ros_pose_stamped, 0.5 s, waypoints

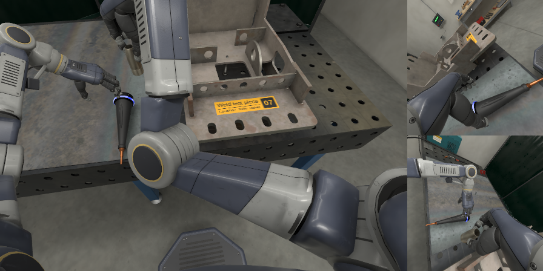R 507 91 401, 0 0 -100, 71 71 0, 10, tips 16 30 124, 16 65 125, 6 45 63, -10 43 56, -22 42 51. L 620 265 186, 12 1 -99, -6 100 0, 83, tips 15 2 125, 21 -96 125, 4 -96 125, -12 -96 122, -28 -97 106. Head -9 56. Camera 105 -8 641, 55 -9 -83, -15 -99 0
right_pose: {position: {x: 0.5066, y: 0.0906, z: 0.4012}, orientation: {x: -0.384, y: -0.923, z: -0.001, w: 0.002}}
right_gripper: {position: 0.0101}
right_thumb: {thumb_x: 0.0160, thumb_y: 0.0297, thumb_z: 0.1244}
right_index: {index_x: 0.0159, index_y: 0.0647, index_z: 0.1253}
right_middle: {middle_x: 0.0064, middle_y: 0.0448, middle_z: 0.0629}
right_ring: {ring_x: -0.0099, ring_y: 0.0435, ring_z: 0.0555}
right_little: {little_x: -0.0219, little_y: 0.0420, little_z: 0.0505}
left_pose: {position: {x: 0.6197, y: 0.2652, z: 0.1862}, orientation: {x: -0.032, y: 0.998, z: 0.001, w: 0.060}}
left_gripper: {position: 0.0828}
left_thumb: {thumb_x: 0.0151, thumb_y: 0.0020, thumb_z: 0.1245}
left_index: {index_x: 0.0210, index_y: -0.0961, index_z: 0.1253}
left_middle: {middle_x: 0.0041, middle_y: -0.0955, middle_z: 0.1253}
left_ring: {ring_x: -0.0125, ring_y: -0.0965, ring_z: 0.1215}
left_little: {little_x: -0.0279, little_y: -0.0966, little_z: 0.1063}
head: {pan: -0.154, tilt: 0.982}

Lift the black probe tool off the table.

right_pose: {position: {x: 0.5010, y: 0.0887, z: 0.4157}, orientation: {x: -0.384, y: -0.923, z: 0.000, w: 0.003}}
right_gripper: {position: 0.0000}
right_thumb: {thumb_x: 0.0176, thumb_y: 0.0466, thumb_z: 0.1194}
right_index: {index_x: 0.0174, index_y: 0.0479, index_z: 0.1201}
right_middle: {middle_x: 0.0063, middle_y: 0.0448, middle_z: 0.0629}
right_ring: {ring_x: -0.0100, ring_y: 0.0437, ring_z: 0.0553}
right_little: {little_x: -0.0215, little_y: 0.0420, little_z: 0.0505}
left_pose: {position: {x: 0.6296, y: 0.2549, z: 0.1353}, orientation: {x: 0.002, y: 0.998, z: 0.000, w: 0.063}}
left_gripper: {position: 0.0832}
left_thumb: {thumb_x: 0.0152, thumb_y: 0.0022, thumb_z: 0.1248}
left_index: {index_x: 0.0210, index_y: -0.0963, index_z: 0.1253}
left_middle: {middle_x: 0.0041, middle_y: -0.0957, middle_z: 0.1253}
left_ring: {ring_x: -0.0125, ring_y: -0.0963, ring_z: 0.1216}
left_little: {little_x: -0.0282, little_y: -0.0966, little_z: 0.1064}
